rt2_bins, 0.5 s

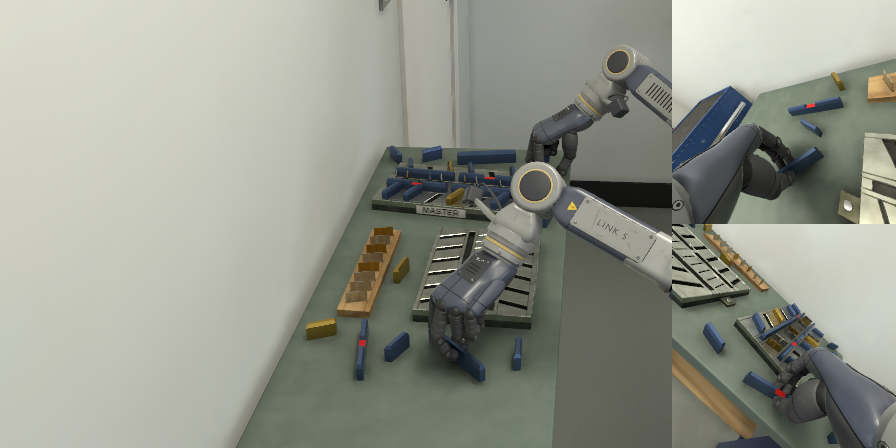R 373 -268 26, 8 1 -100, 98 18 8, 5, tips 15 35 125, 24 54 126, 6 55 125, -10 40 60, -21 40 54. L 466 297 29, 6 5 -100, -70 -71 -8, 5, tips 15 -37 124, 24 -56 125, 6 -57 125, -10 -40 59, -21 -40 54. Base. Camera 305 1344 759, 26 -85 -45, -97 -25 -8

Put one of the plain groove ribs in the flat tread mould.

0 115 133 164 128 128 128 255 128 128 128 128 128 128 128 128 128 128 129 126 127 129 126 128 127 162 128 128 128 255 128 128 128 128 128 128 128 128 128 128 127 126 128 127 126 128 128 128
